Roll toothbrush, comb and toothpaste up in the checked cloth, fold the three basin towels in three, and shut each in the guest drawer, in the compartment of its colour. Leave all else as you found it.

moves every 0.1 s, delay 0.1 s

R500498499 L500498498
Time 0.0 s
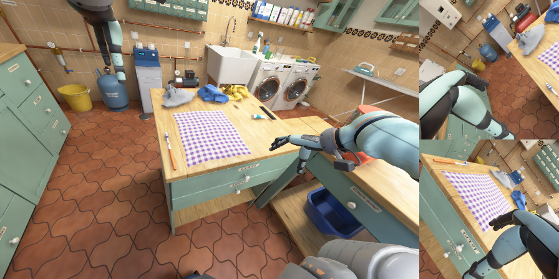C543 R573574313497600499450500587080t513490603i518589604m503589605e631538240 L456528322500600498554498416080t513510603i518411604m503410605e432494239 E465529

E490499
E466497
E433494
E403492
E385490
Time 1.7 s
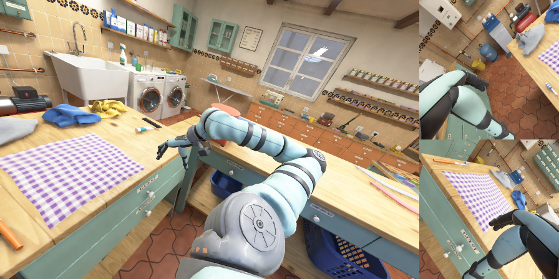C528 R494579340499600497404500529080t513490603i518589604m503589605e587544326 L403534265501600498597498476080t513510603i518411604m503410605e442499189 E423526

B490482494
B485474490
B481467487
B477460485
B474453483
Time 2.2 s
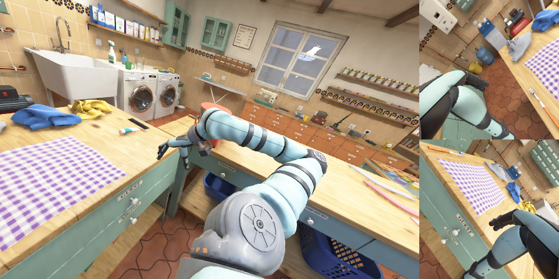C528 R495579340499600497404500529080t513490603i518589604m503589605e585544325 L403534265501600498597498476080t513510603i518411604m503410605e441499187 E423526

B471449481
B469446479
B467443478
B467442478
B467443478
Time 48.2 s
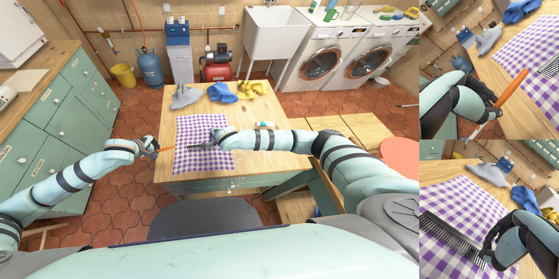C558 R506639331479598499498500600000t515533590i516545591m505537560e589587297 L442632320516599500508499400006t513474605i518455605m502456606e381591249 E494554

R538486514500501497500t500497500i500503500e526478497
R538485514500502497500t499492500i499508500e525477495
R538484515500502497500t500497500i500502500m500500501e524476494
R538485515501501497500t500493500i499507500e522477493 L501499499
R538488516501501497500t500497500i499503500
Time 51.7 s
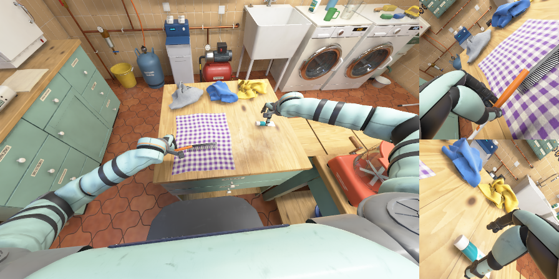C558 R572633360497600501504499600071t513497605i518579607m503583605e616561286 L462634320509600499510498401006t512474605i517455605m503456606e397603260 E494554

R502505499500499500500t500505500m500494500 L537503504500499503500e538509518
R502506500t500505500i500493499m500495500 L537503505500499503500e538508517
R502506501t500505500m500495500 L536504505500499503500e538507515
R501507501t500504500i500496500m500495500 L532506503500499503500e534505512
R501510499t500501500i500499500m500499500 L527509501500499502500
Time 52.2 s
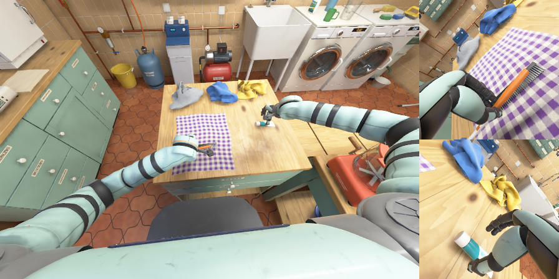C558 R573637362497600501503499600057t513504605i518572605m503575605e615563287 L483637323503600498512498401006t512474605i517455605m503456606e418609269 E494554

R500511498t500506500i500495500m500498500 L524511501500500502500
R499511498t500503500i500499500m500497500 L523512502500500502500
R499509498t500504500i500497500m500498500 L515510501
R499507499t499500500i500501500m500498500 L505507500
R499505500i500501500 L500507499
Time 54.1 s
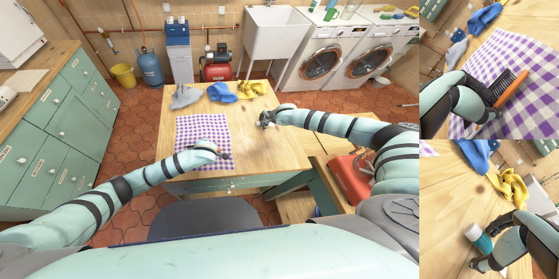C558 R574646362497600501503499600050t513508605i518570605m503571605e612569287 L494646324499600498513498401006t512474605i517455605m503456606e431610272 E494554

Ri500495500m500495500 Lt500501500
Rt500504500i500495500m500495500 Lt500501500i500498500m500498500
Rt500504500i500495500m500495500 Lt500502500i500498500m500498500
Rt500504500i500495500m500495500 Lt500504500i500496500m500496500
Rt500504500i500495500m500495500 Lt500506500i500490500m500489500
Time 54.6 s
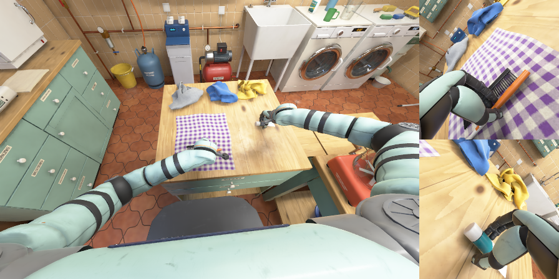C558 R574646362497600501503499600035t513514605i518562605m504563605e612569287 L494646324499600498513498401011t512477605i517452605m503453606e431610272 E494554

Rt500504500i500495500m500495500 Lt500503500
Rt500505500i500495500m500495500 Lt501500500i500494500
Rt500505500i500495500m500495500 Lt501497500
Rt500505500i500495500m500495500
Rt499500500i500497500m500501500
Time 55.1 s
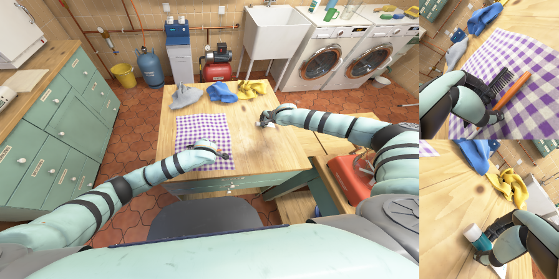C558 R574646362497600501503499600024t513519605i518555605m504557605e612569287 L494646324499600498513498401023t513479605i517444605m503443606e431610272 E494554

Rt500505499i500498499m500499499
Rt500510498i500496499m500498499
Rt501513497i500494498m500496499
hold
R499497499t501512497i500492497m500494498 Lm501501500
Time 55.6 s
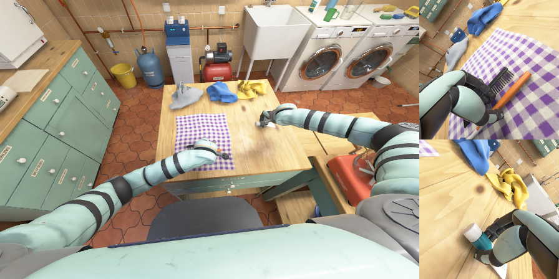C558 R574646362497600501503499600022t513521605i518555605m503557605e612569287 L494646324499600498513498401022t513478605i517444605m503443606e431610272 E494554

R499492499 L499494499t500501500i501499500m501500500
R498485498i499492498 L498487498t500500499i501500500e500498503
R497482498 L498483498t500501500i500499500e501498503
R497481498 L498483499t500500499e502499502
R488485494500499500500 L491487496500500499500t500502500i500498500m500498499e493501497
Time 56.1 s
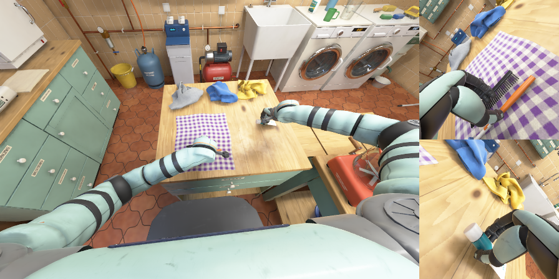C558 R573641361497600501503499600022t513521605i517554605m503556605e614566287 L493641324499600498513498401022t513478605i518443606m504443606e431610272 E494554

R474492488 L480492490500500498500t500501500i500499500m500499499e480502492
R465495484500499500500 L474494488501501497500t500502501i500498500m500498500
R462496483500499500500 L473496488500501497500t500501500i500499500m500499500
R462495483500499500500 L472497489500501497500t500502500i500498500m500498500
R463496483500498500500 L473497489500501497500t500500499i500500499m499500500
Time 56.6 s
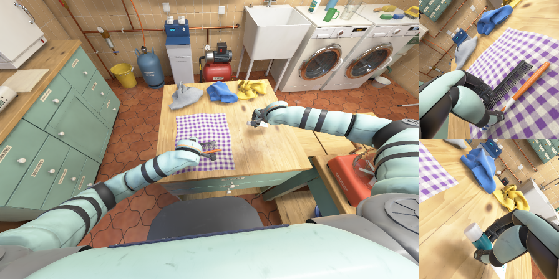C558 R557637355497600501502499600022t513521605i517554605m503556605e612567289 L482638320504600499511498401026t513480605i518441606m504441605e420611267 E494554

R464497483 L474497488500500497500t500502500i500498500m500498500e470494487
R466497483500499500500 L473497488500500497500t500501500i500499500m500499500
R466496483e484507510 L472496488500501497500t500503500i500497500m500497500
R464495483500499500500e482507512 L471495489501501497500t500501500i500499500m500499500
R463495484500498500500 L471494490501501497500t500503500i500498500m500498500
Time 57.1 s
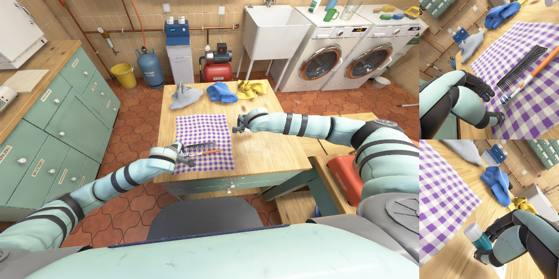C558 R538636346497600501499499600022t513521605i517554605m503556605e605573293 L467637314510599499510498400030t512482604i518439605m503439605e402607259 E494554

R463496483 L472494491500501497500t500501500
R464495483 L472494490500501497500t500502500i500498500m500498500
R466496485500499500500 L472496489500500497500
R467498486500498500500 L478498490500500498500
R469501486e475509508 L486499493
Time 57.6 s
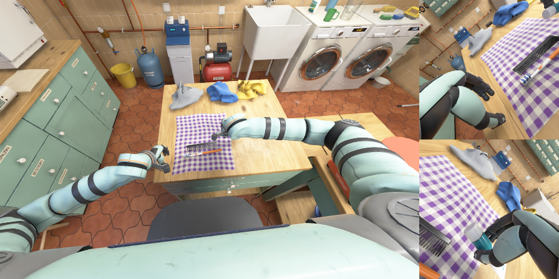C558 R518635338497600501497499600021t513521605i517554605m503556605e593579299 L452634309516599500508498400035t512484604i518437605m503437605e386598249 E494554

R470503486500499501500 L491499494
R471504486 L492498493
R471504486500499500500 L492498492e491490494
R471503486500498500500 L492498492
R471502486 L492498493
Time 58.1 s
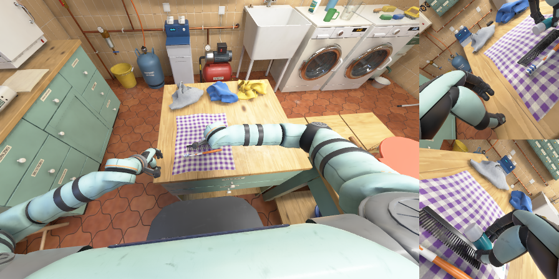C558 R501637331497600500495499600021t513521605i517554605m503556605e579586302 L446634305516599500508498400035t512484604i518436605m503437605e379592243 E494554

R472502485500499500500 L492498495
R481504489e481504500 L495498497
R493506497 L498499498
R500507501
R503507500
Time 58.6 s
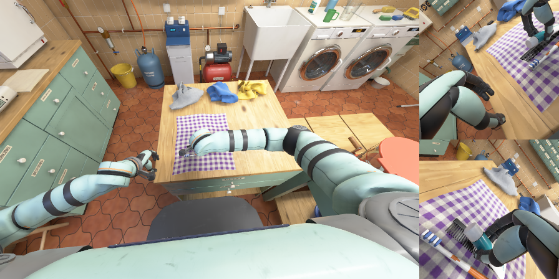C558 R491641327497600500493499600021t513521605i517554605m503556605e568589302 L443634304516599500508498400035t512484604i518436605m503437605e377589241 E494554

R503506500
R502506499 L501498499
R500504498
hold
hold
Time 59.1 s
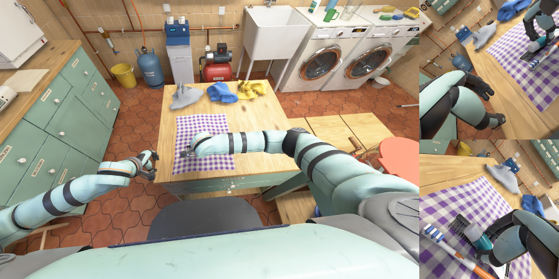C558 R491644327497600500493499600021t513521605i517554605m503556605e568591301 L443634304516599500508498400035t512484604i518436605m503437605e377589241 E494554

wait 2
R502499500
R503499500 L502499500
hold
L502498499
hold
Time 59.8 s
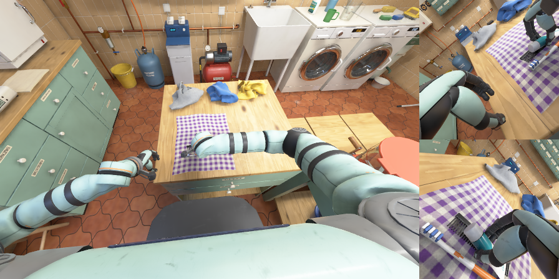C558 R491644327497600500493499600021t513521605i517554605m503556605e568591301 L443634304516599500508498400035t512484604i518436605m503437605e377589241 E494554

hold
Rt500508498i500495498m500497499
Rt500502500i500499500m500499500
Rt500499500i500501500m500501500
Rt500499500i500502500m500502500
Rt500498500i500502500m500502500
Rt500498500i500503500m500503500
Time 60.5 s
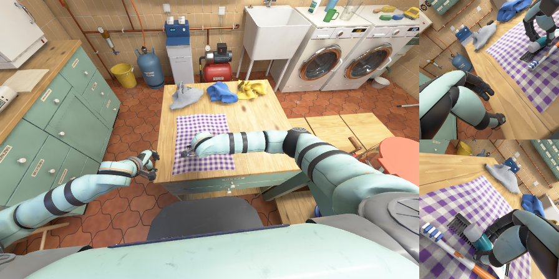C558 R491644327497600500493499600025t513519605i517556605m503557605e568591301 L443634304516599500508498400035t512484604i518436605m503437605e377590241 E494554

Rt500494500i500508500m500506500
Rt500493500i500510500m500508500
Rt500495500
hold
hold
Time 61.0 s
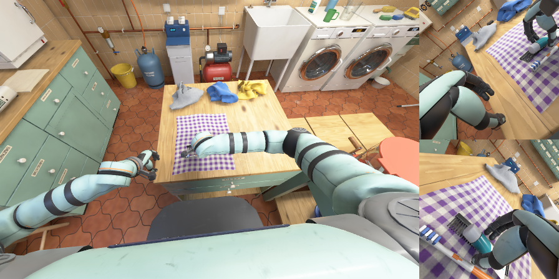C558 R491644327497600500493499600040t513513605i517565605m503565605e568591301 L443634304516599500508498400035t512484604i518436605m503437605e377590241 E494554

hold
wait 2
R502491499
R503484499
R503481499
R504481497t500501500i500499500
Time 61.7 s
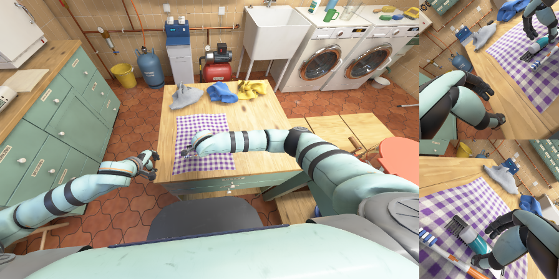C558 R492641327497600500493499600042t513512605i517567605m503566605e569590302 L443634304516599500508498400035t512484604i518436605m503437605e377590241 E494554

R514487491500500502500e516496501
R525493484500501504500t500502500e529498495
R530497481499501504500t500501500i500499500m500499500
R531498481499501504500
R531498480499501504500t500505499i500497499m500498499
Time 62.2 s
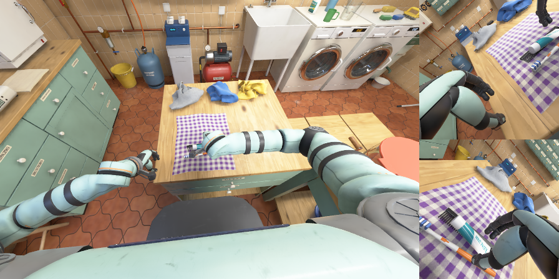C558 R501635321492600500494499600040t513513605i517566605m503566605e580589299 L444634304516599500508498400035t512484604i518436605m503437605e377589241 E494554

R530497480499502504500t500502500i500498500m500498500
R529498480499502504500t500504500i500498500e533494484
R527498482499501504500t500499500e531492485
R516498488e519495491
R505499495500500501500
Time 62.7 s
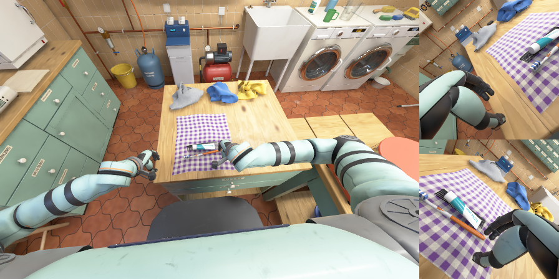C558 R516635311484599500497500600034t513517605i517563605m503564605e599587290 L443634304516599500508498400035t512484604i518436605m503437605e377590241 E494554

hold
R500499500
R500500499500500499500 L503500500
R502503497500500497500 L516504501500500503500
R504505495501500495500 L529507503499500506500
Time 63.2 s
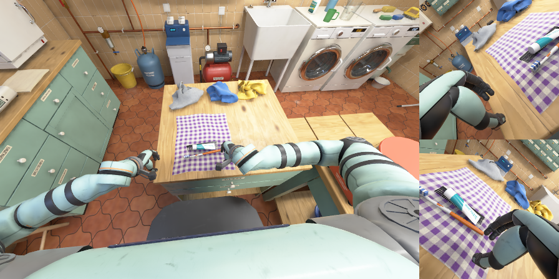C558 R517635310483599500497500600036t513515604i517563605m503564605e600587290 L444634304516599500508498400035t512484604i518436605m503437605e377590241 E494554

R505507494501500494500 L536509504499500508500
R505508494500500494500 L537510504500500508500
R505508494500500494500 L537510504500500507500e542527520
R504508494501500495500 L535510503499500507500e540522518
R502508496501500497500 L521509501e525512510
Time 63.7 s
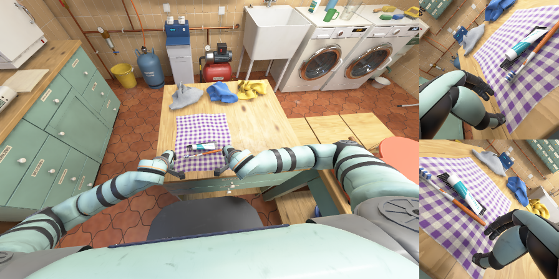C558 R520639307494600500497500600036t513515604i517563605m503564605e597590289 L462640306503600499509498400035t512484604i518436605m503437605e398607252 E494554

R500509498 L507508499500500501500e506503502
R498510498 L500509498
R498509498 L498509499
R499507499 L500506500
R500504500 L501503500
